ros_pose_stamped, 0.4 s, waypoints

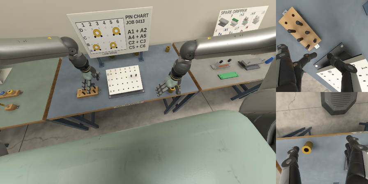R 402 -284 945, 0 0 -100, 0 100 0, 126, tips 0 -75 145, 23 74 147, 0 74 147, -23 74 147. L 584 215 939, 12 1 -99, 71 -70 7, 27, tips 0 23 144, 23 -96 135, 0 -22 146, -23 -95 135. Base. Camera 120 -13 1513, 48 -10 -87, -20 -98 0
right_pose: {position: {x: 0.4018, y: -0.2836, z: 0.9445}, orientation: {x: 0.000, y: -1.000, z: 0.000, w: 0.001}}
right_gripper: {position: 0.1261}
right_thumb: {thumb_x: 0.0000, thumb_y: -0.0753, thumb_z: 0.1451}
right_index: {index_x: 0.0230, index_y: 0.0737, index_z: 0.1467}
right_middle: {middle_x: 0.0000, middle_y: 0.0737, middle_z: 0.1467}
right_ring: {ring_x: -0.0230, ring_y: 0.0737, ring_z: 0.1467}
left_pose: {position: {x: 0.5838, y: 0.2153, z: 0.9390}, orientation: {x: 0.920, y: 0.387, z: 0.056, w: 0.017}}
left_gripper: {position: 0.0268}
left_thumb: {thumb_x: 0.0000, thumb_y: 0.0230, thumb_z: 0.1444}
left_index: {index_x: 0.0230, index_y: -0.0955, index_z: 0.1352}
left_middle: {middle_x: 0.0000, middle_y: -0.0215, middle_z: 0.1463}
left_ring: {ring_x: -0.0230, ring_y: -0.0955, ring_z: 0.1352}
base: {forward: 0.0000, left: 0.0000, turn_left: 0.000}

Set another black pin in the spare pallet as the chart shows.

right_pose: {position: {x: 0.4017, y: -0.2834, z: 0.9446}, orientation: {x: 0.000, y: -1.000, z: 0.000, w: 0.001}}
right_index: {index_x: 0.0230, index_y: 0.0736, index_z: 0.1468}
right_middle: {middle_x: 0.0000, middle_y: 0.0736, middle_z: 0.1468}
right_ring: {ring_x: -0.0230, ring_y: 0.0736, ring_z: 0.1468}
left_pose: {position: {x: 0.5890, y: 0.3282, z: 0.9059}, orientation: {x: 0.922, y: 0.387, z: 0.001, w: -0.003}}
left_gripper: {position: 0.0273}
left_thumb: {thumb_x: 0.0000, thumb_y: 0.0231, thumb_z: 0.1444}
left_index: {index_x: 0.0230, index_y: -0.0995, index_z: 0.1316}
left_middle: {middle_x: 0.0000, middle_y: -0.0222, middle_z: 0.1462}
left_ring: {ring_x: -0.0230, ring_y: -0.0995, ring_z: 0.1316}
base: {forward: 0.0001, left: -0.0001, turn_left: 0.000}
